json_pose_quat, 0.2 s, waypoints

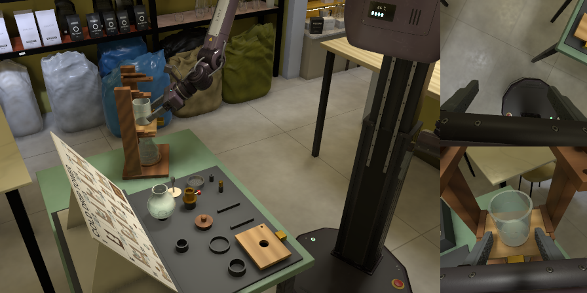R 368 -653 203, 58 -58 -57, -71 -70 0, 66. L 254 198 255, 34 -1 -94, 0 -100 1, 110. Base. Camera 1144 289 866, -64 -53 -56, -63 77 0
{"right": {"position": [0.368, -0.653, 0.203], "rotation": [0.176, 0.819, -0.341, 0.427], "gripper": 0.066}, "left": {"position": [0.254, 0.198, 0.255], "rotation": [0.003, 0.985, -0.001, 0.173], "gripper": 0.110}, "base": [0.000, 0.000, 0.000]}

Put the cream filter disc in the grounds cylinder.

{"right": {"position": [0.347, -0.630, 0.210], "rotation": [0.177, 0.820, -0.341, 0.424]}, "left": {"position": [0.254, 0.199, 0.255], "rotation": [0.003, 0.986, -0.001, 0.167]}}
